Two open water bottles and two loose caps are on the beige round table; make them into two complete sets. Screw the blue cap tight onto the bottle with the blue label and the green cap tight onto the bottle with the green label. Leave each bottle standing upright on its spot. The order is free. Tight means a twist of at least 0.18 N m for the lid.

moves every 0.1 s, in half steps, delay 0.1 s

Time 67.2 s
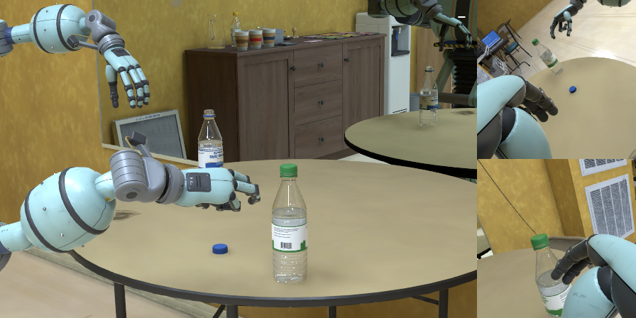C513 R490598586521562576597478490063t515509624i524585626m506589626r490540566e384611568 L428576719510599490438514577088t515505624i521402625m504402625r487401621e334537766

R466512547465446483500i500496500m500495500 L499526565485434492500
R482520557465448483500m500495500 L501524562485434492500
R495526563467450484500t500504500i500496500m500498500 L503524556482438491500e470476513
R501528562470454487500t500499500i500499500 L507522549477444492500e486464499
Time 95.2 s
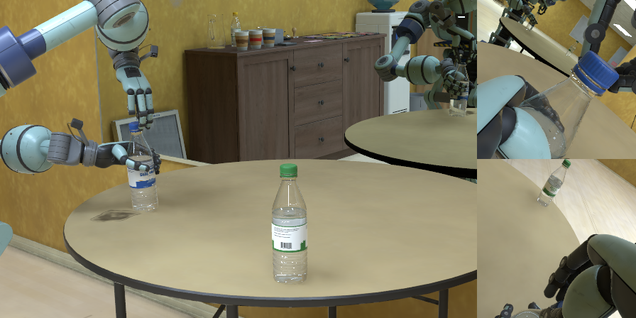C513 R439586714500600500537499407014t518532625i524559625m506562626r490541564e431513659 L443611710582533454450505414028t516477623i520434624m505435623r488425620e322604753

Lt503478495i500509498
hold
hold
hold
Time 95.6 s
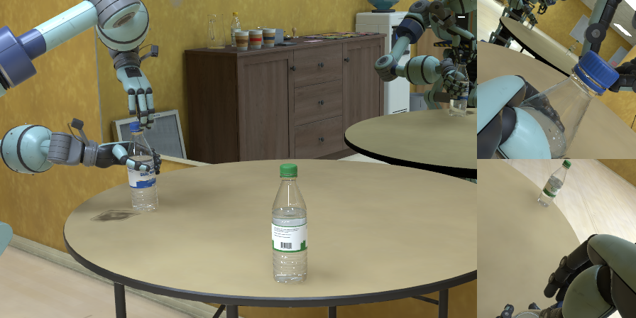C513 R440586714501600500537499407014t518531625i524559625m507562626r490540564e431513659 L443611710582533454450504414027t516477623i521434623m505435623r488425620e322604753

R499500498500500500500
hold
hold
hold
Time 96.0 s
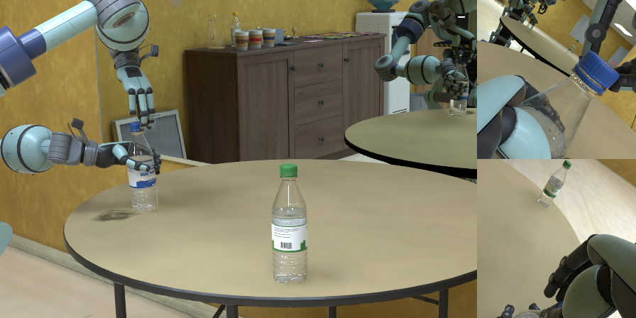C513 R440586714501600500537499407014t518531625i524559625m507562626r490540564e431513659 L443611710582533454450504414027t516477623i521434623m505435623r488425620e322604753

hold
Rt499501500m500499500
Rt500499500m500501500
Ri500501500
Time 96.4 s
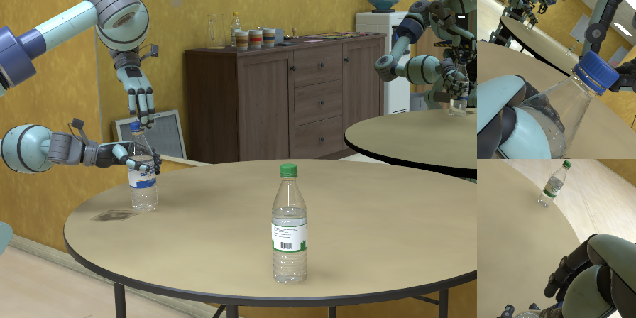C513 R440586714501600500537499407014t518531625i524559625m507562626r490540564e431513659 L443611710582533454450504414027t516477623i521434623m505435623r488425620e322604753

Rt500499500m500501500
Rt499499500i500502500m500501500
Rt499498500i500503500m500502500
Rt498494500i500507500m500505500 Lt502480496i499508499m500501499
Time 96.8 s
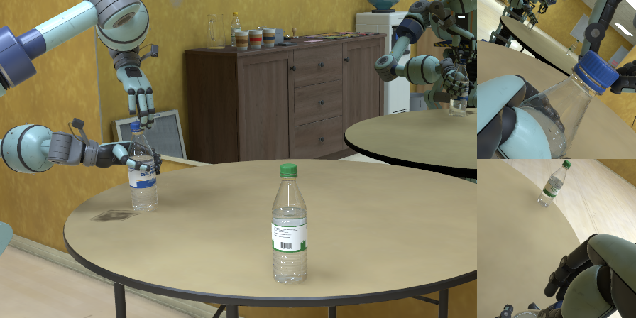C513 R440586714501600500537499407017t519530625i524561625m507564626r490540564e431513659 L443611710582533454450504414027t516477623i521434624m505435623r488425620e322604753

Rt496489499i500510500m500508499r500500501
Rt495486499i500511500m500510499
Rt496488499i500509501m500508500r500500501
Rt499496500i500505500
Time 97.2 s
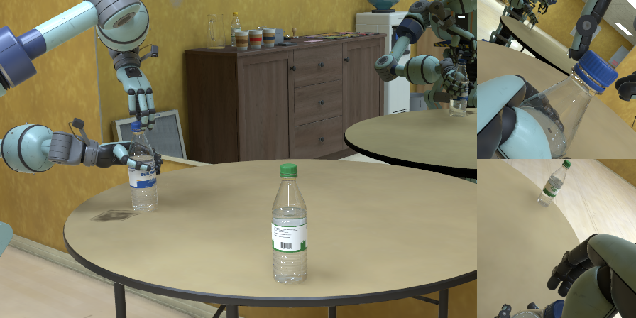C513 R440586714500600500537499407040t515518624i524572625m507573625r490540565e431513659 L444611711582533454450504414027t516477623i521432624m505435623r488425620e322604754

Rt500501500
R497498497500482500500
R493500496500456502500t500502500
R493500494500426502500 Lt500480496i500510498m500502499
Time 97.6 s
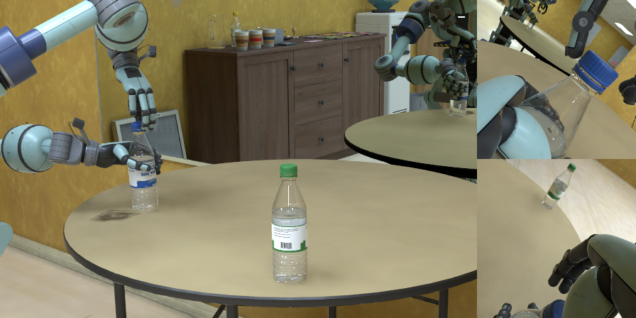C513 R439586714500600499545499411044t515517624i524575625m507576626r490540566e431513659 L444611711582533454450504414027t516477623i521432624m505435623r488425620e322604754

R495498495500404500500e510492467
R497498495500400500500
R497498495500412500500t500501500
R499500498500420500500t500502500e517506455
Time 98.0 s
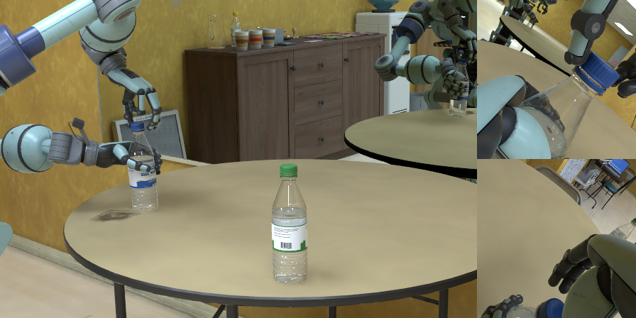C513 R439586714500600499590499456044t515516624i524575625m507576626r490540566e433510650 L444611710582533454450504414027t515477623i521433624m505436622r488425620e322604753

R499500498500424500500
R499500496500446500500t499503500
hold
Rt498503500
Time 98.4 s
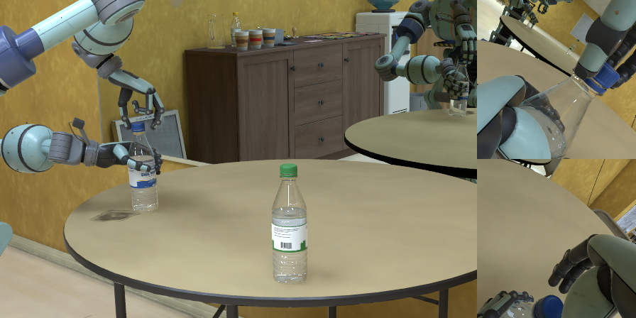C513 R439586713501600500600499500044t516517624i524575625m507576626r490540566e436510638 L444611710582533454450504414027t515477623i521433624m505436622r488425620e322604753

R500500500500500502500
Rt498503500
R499498498
Rm499499500
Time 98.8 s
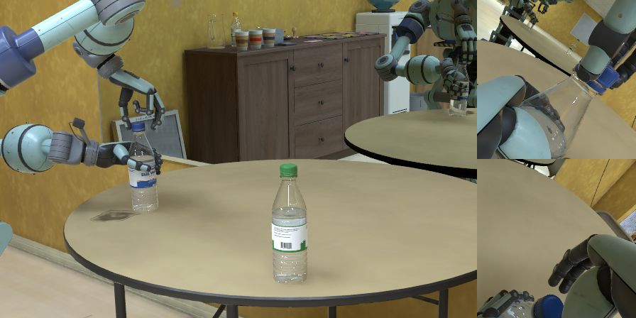C513 R439586714500600499600500501044t515517625i524575625m507576626r490540566e437510637 L444611710582534454450503414027t515477623i521433624m505436622r488425620e322604753

Rt500501500i500496501m499495500
Ri500493501m500492500
Ri500490500m500490500
Rt500501500m500494500
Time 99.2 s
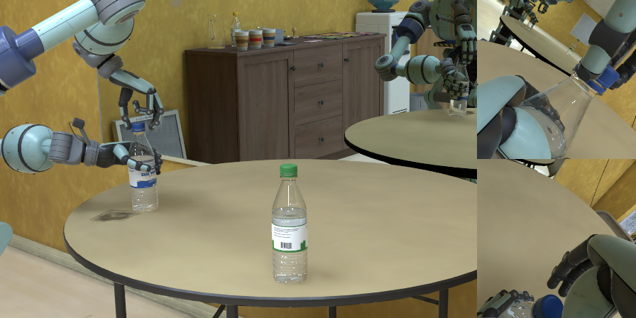C513 R439586714500600499600500501038t515517625i524570626m506570626r490540566e437510637 L444611710582534454450503414027t515477623i521433624m505436622r488425620e322604753

Ri500493500m500494500
Rt500506499i499497499m500498499
Rt500516497i499494498m500495497r500500498
Rt501527493i498491496m499491495r500500497
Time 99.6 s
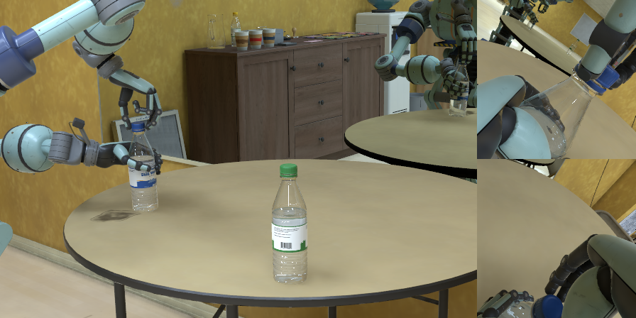C513 R439586714500600499600500501030t516518625i524562625m506563625r490540566e437510637 L444611710582533454450503414027t516477623i521433624m505436622r488425620e322604753

Rt502530491i498489496m499489495
Rm500492497r500500497
R500498498500520498500t503529491i498486495m500491496r500500497
R500498498500546498500e489502555
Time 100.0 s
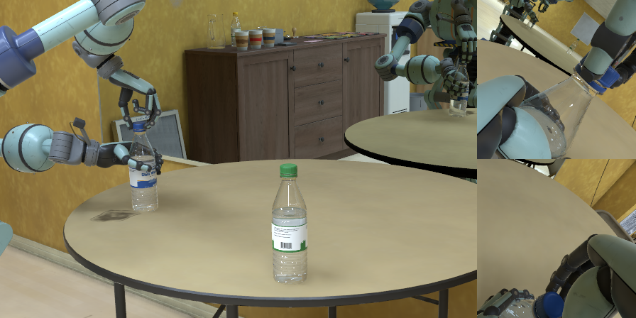C513 R439586714500600499600500500023t515522624i523562624m506559623r490541562e437510637 L444611710582534454450503414027t516476623i521433624m505436622r488425620e322604753

R500498500500562498500r500501497
R500498500500566500500t507529491m500490496
R500498498500566500500 Lt500480495m500503498r500503500
R500498498500566498500t514529492i498489496r500501498e487512561
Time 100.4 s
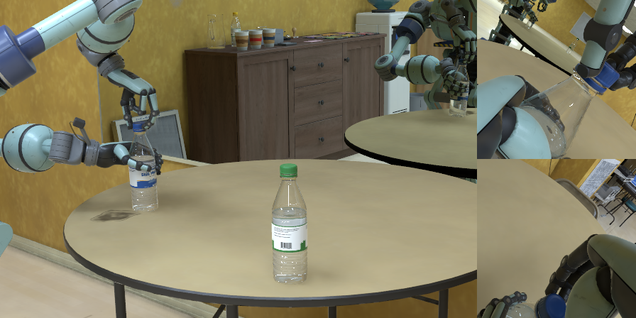C513 R439587714500600499591500459022t507523623i523559624m507561624r490541558e434510646 L444611710582534453449503414027t516476623i522433624m505436622r488425620e322604754

R500498498500552498500t516528492r500501498
R498498500500538500500t519526493i499492497r500501498
R499498498500496500500t521522495i499495498m498490496
Rt522522495r500501499
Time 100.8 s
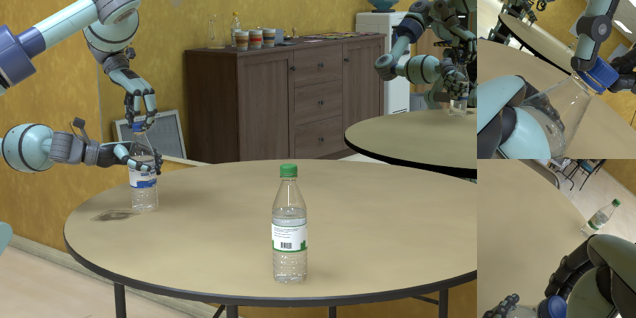C513 R438587714500600499574499433021t504523623i524558624m507561624r490543556e433510653 L444611710581534453449503414026t515476623i522432624m505436622r488425620e322603754

R499498496
Ri498494498
hold
Rt512518497m500492497
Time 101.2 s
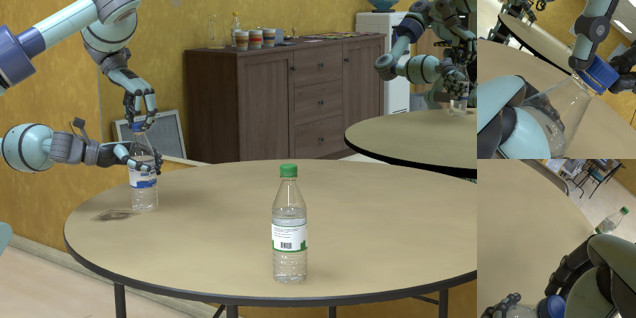C513 R438587714500600499580499440023t509522624i523559624m506561624r490543555e433510652 L444611710581534452449503414026t515476623i522433624m505436622r488425620e322603754

Rt505507499i500498499m500497499
Rt500500499i501500500m500501500
Rt501500500i500501500
Rt502500500i500502500m500501500
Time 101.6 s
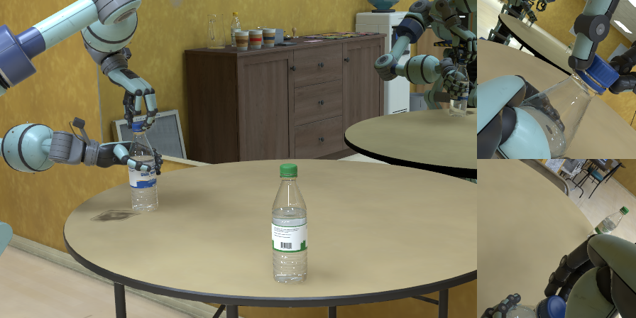C513 R438587714500600499580499440026t507520623i524559624m506562624r490543555e433510652 L444611710582534453449503414027t515476623i521433624m505436622r488425620e322603754

Rm500502500
Rt502499500i500503500m500503500 Lt500481496i499509499r500504499
Rt504497500i500509501m500508500r500499502
Rt507495500i500513501m500511500r500499505
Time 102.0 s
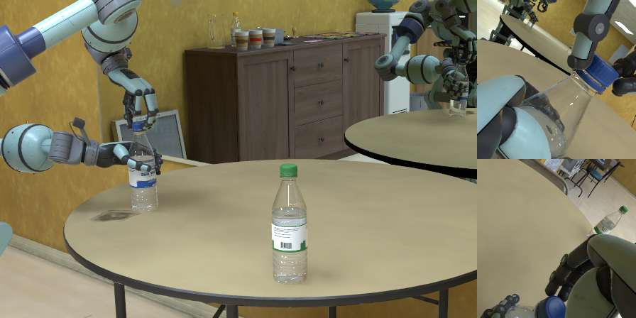C513 R439587714500600499579499439031t507518623i524562624m506565624r490543555e433510652 L444611710582534453450503414027t516476623i521432624m505436622r488426620e322604754

Rt508495501i500513501m500511501r500499506
Rt505498501r500499505
Rt502502501r500499505
Rt500503500i500502500r500498504
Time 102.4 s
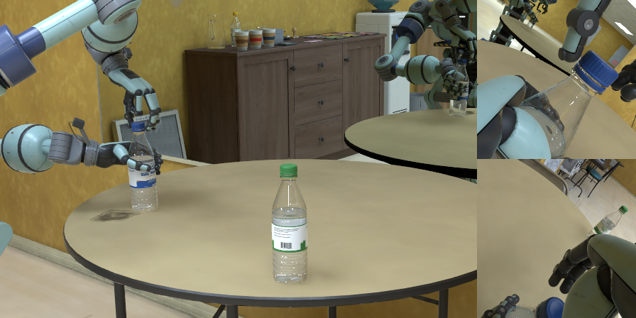C513 R439587714500600499579499439048t515513624i524576625m506576625r490542562e433510652 L444611710582533454450503414027t515476623i521432624m505436622r488426620e322604753

Lt499481496i499511498
Rt499501500
Rm501501500r500500501
Rt500501500
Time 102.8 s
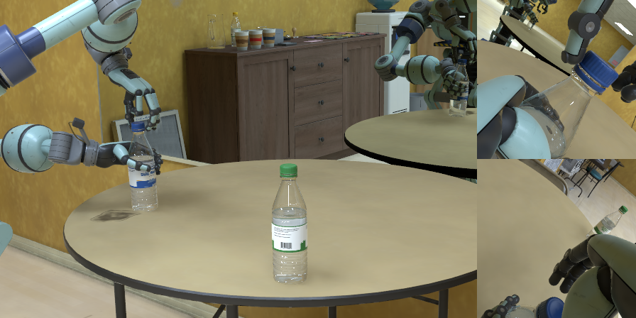C513 R439587714500600499579499439046t515516624i524577625m506577625r490540565e433510652 L444611710582533454450503414027t515476623i521432624m505436622r488426620e322604753

R499496498t500499500i500502500m500502500
R499476498t500496500i500505500m500505500 L498504500
R501450496t500494500i500507500m500507500 L498506500
R503428488i500505500m500505500
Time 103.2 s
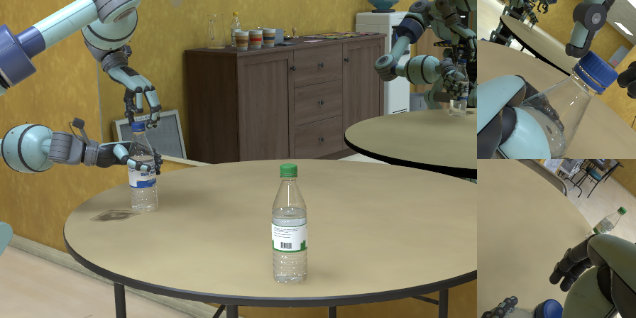C513 R439584714501600499579499439052t515514625i524581625m506581625r490540566e433510652 L444611710582533454450503414027t515476623i521432624m505436622r488426620e322604753

R504418476t500497500e488472481 L500504500
R504422466 L503488503
R506434460 L508468508
R506452460 L526462529500496498500e521472507
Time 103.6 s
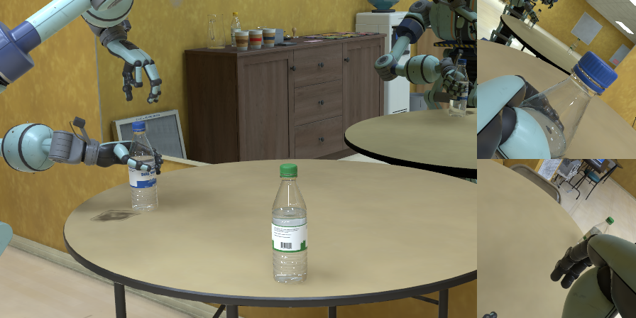C513 R440568709501600500579499439059t515510625i524584625m506584625r490540566e431503644 L444611711582534454450503413027t513476623i520432624m505436622r487426620e322604754

R504464466 L544472548499496498500t504481496i500511498e528468505
R501478478 L558486566499494498500e531468499
L561492570499494498500e535472492
L563494573499492498500e540470487
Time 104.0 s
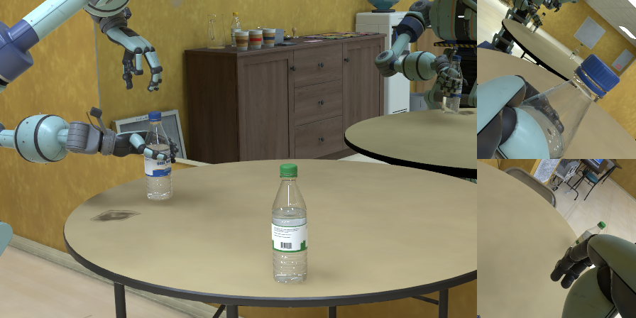C513 R441561703500600500579500439059t515510625i524584625m506584625r490540566e431500637 L454607722584532456453503412027t512476623i521433624m505436621r487427620e327599754

L563496573498492500500t505480496e545464482
L563496571500492500500e554450482
L561494572500492498500e558446475
L557494569499492498500e559454461
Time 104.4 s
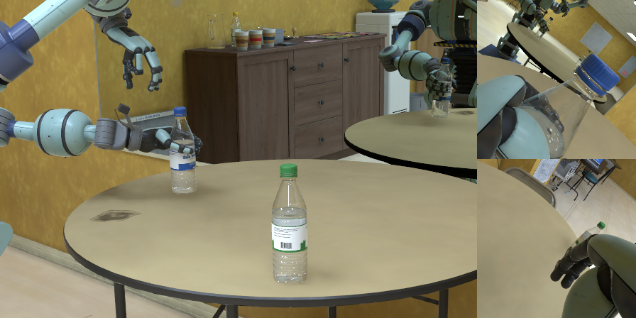C513 R441562703500600499579499439059t515510625i524584625m506584625r490540566e431500637 L469607737586530460457502410027t514477623i521433624m505436621r488427620e334592752

L552492564498494500500e562458447
L541492551500494500500e559462442
L527492540e553468441
L520492529500496498500e551470434
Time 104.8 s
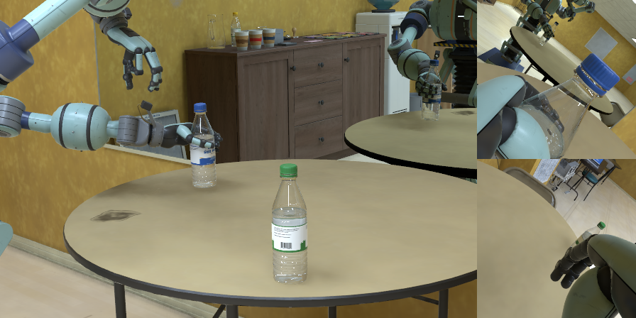C513 R441562703500600499579499439059t515510625i524584625m506584625r490540566e431500637 L480607750588529463461501408027t514477623i521433624m505436621r488427620e344585745

L506502516501496496500e542480438
L493510502e529486456
L486508497e519488474
Le515488481
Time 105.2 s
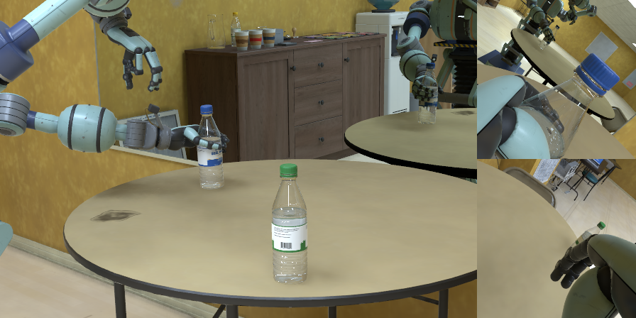C513 R441562703500600499579499439059t515510625i524584625m506584625r490540566e431500637 L483610754589527464462502407027t514477623i521433624m505436621r488427620e349582737

hold
Lt505480496r500503500
hold
hold
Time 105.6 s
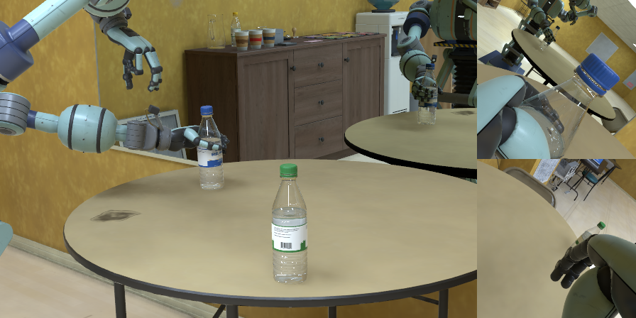C513 R441562703500600499579499439059t515510625i524584625m506584625r490540566e431500637 L483610754590527464463502407027t514477623i521433624m505436621r487427620e350582737

L485490494
L485494494
L483498494
hold
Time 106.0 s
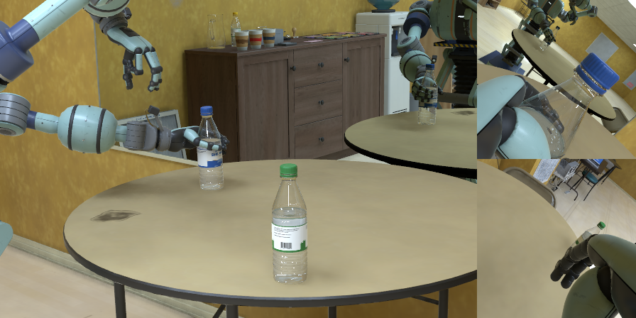C513 R441562703500600499579499439059t515510625i524584625m506584625r490540566e431500637 L483610754590527465463502407027t515477623i521433624m505437621r487427620e350582737

hold
L486488497
hold
hold
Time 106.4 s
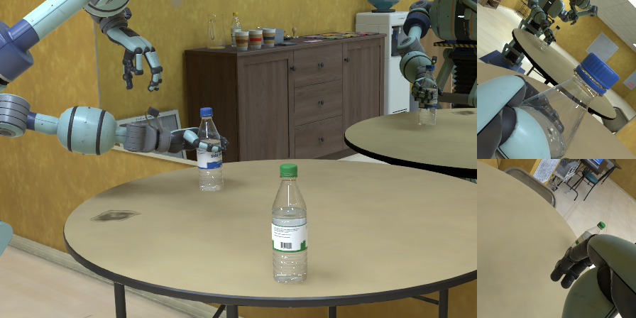C513 R441562703500600499579499439059t515510625i524584625m506584625r490540566e431500637 L483611754590527465463502407027t515477623i521433624m505437621r487428620e350583736

hold
hold
hold
hold
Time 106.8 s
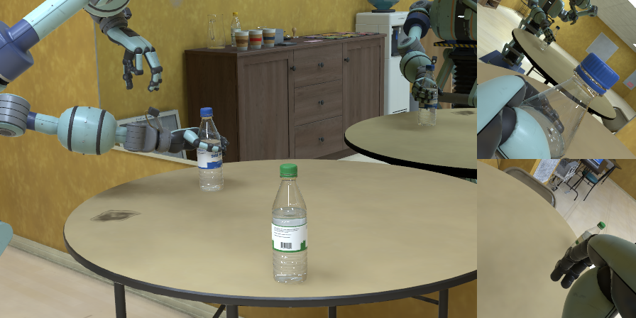C513 R441562703500600499579499439059t515510625i524584625m506584625r490540566e431500637 L483611754590527464463502407027t515477623i521433624m505437621r487428620e350583736

R497502497 L485492494
R497504497e502514519 L485494494e510496486
R497506497e502516519 L485496494e512500486
R497506497e500518518 L484498496e512502486
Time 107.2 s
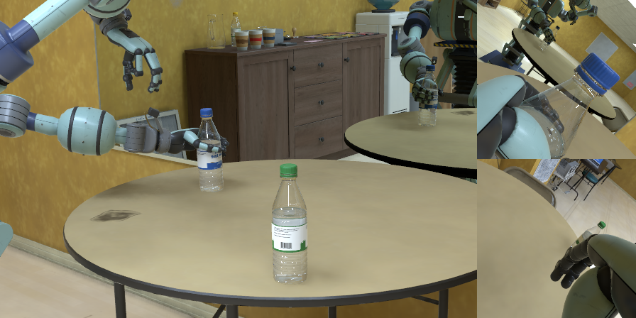C513 R441563703500600499579499439059t515510625i524584625m506584625r490540566e431501637 L483611753590527464463502407027t515477623i521433624m505437621r487428620e350583736

R499496498e504506519 L483486494i500509498r500503499e503494495
R499494498 Le503492495
Li500510498
hold
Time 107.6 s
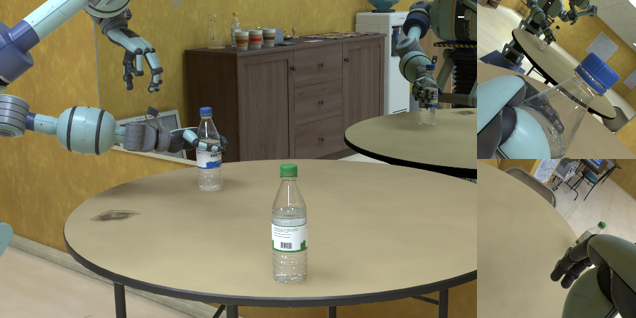C513 R441562703500600499579499439059t515510625i524584625m506584625r490540566e431501637 L483611753589527465463502407027t515477623i521433623m505437621r487428620e349583738

hold
hold
L486490497
L486494497
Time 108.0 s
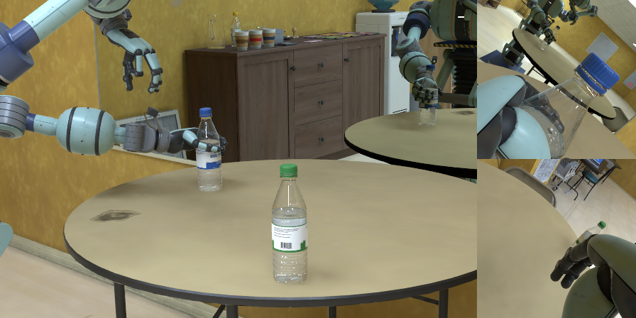C513 R441563703500600499579499439059t515510625i524584625m506584625r490540566e431501637 L482611753590527464463502407027t515477623i521433623m505437621r487428620e349584738

L487496495
L487494495
L487496495
hold
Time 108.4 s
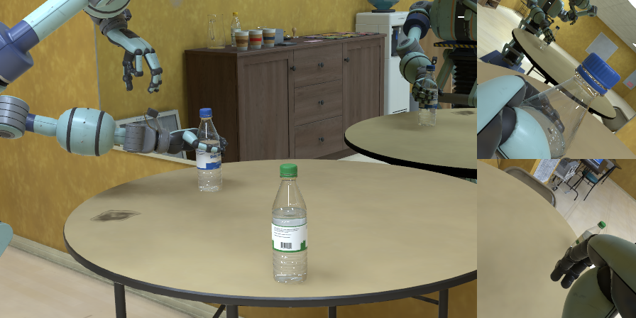C513 R441562703500600499579499439059t515510625i524584625m506584625r490540566e431501637 L482611753589527464462502407027t516477623i521433623m505437621r487428620e349584737

Li499508499
hold
hold
L484488496t501480496
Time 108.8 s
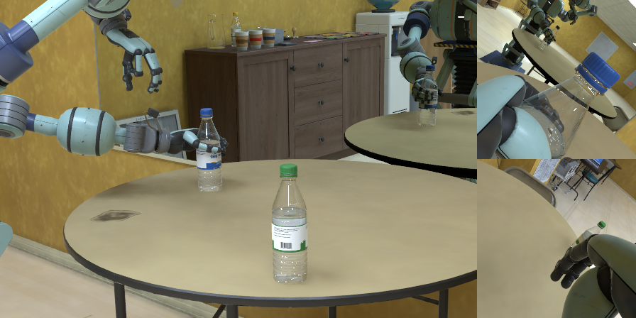C513 R441562703500600499579499439059t515510625i524584625m506584625r490540566e431501637 L483612753589528464462502407027t516476623i521432624m505437621r487428620e349583736

L484488496500500500500
hold
Li500511498
L485488494
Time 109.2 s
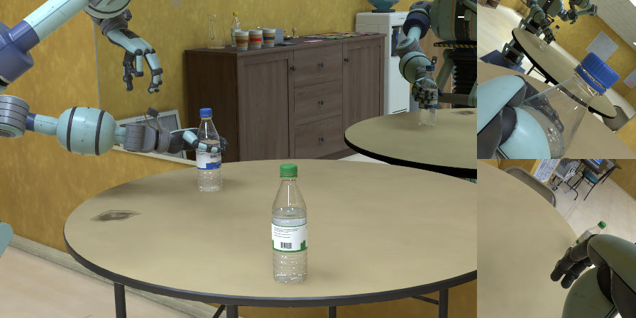C513 R441563703500600499579499439059t515510625i524584625m506584625r490540566e431501637 L482611753589528464462502407027t515477623i521432624m505437621r487428620e349584738

hold
L486488497502500500500
hold
L489490495t503481496i500509499
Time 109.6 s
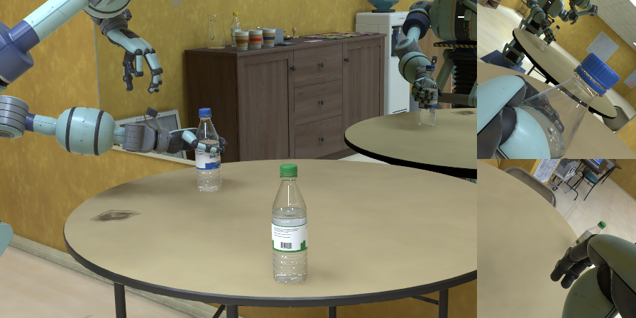C513 R441563703500600499579499439059t515510625i524584625m506584625r490540566e431501637 L482611753589528465463502407027t514477623i521433624m505437621r487428620e348584739

L489490493500500500500t502492499i500504500m500501500r500501500
Lt501500500i500500499m500499500r500499500
Lt500501500i500500499
Lm500499500r500499500
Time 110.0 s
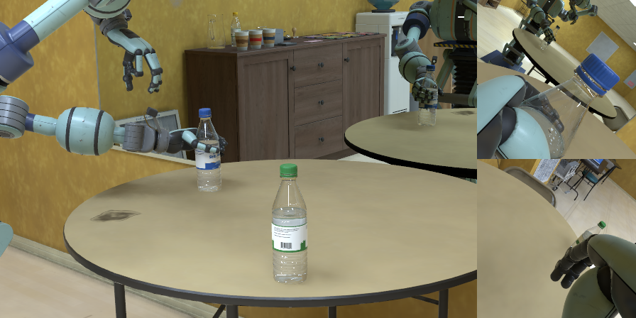C513 R441563703500600499579499439059t515510625i524584625m506584625r490540566e431501637 L482611753589528464463502407030t514479623i521431624m505436622r487427620e348584739

Lt501499500i500499501m500499500r500499500
Lt501500500i500498501m500498500r500498500
Lt501505500i500493501m500492501r500494500
Lt501511501i500488501m500486503r500490501
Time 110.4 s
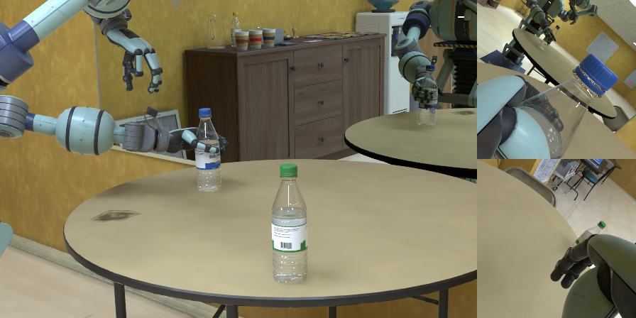C513 R441563703500600499579499439059t515510625i524584625m506584625r490540566e431501637 L482611753589528464462502407034t514480623i521429624m505434622r487425620e348584739

Lt501515501i500482501m500483503r500488501
Lt501513501i500480500m499484502r500488501
Lt500511500i500480498m499486501r500488500
Lt500510500i500482497m500487500r500489500
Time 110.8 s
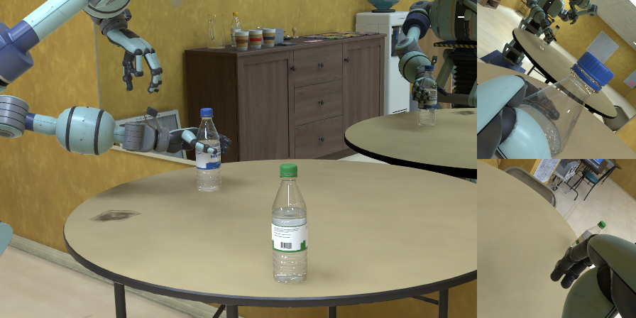C513 R441563703500600499579499439059t515510625i524584625m506584625r490540566e431501637 L482611753589528464462502407070t515496625i521407625m504414625r487410622e348584739

Li500487498m500491500
Lt500503500i500494499r500497500
Li500501500
Li500502501
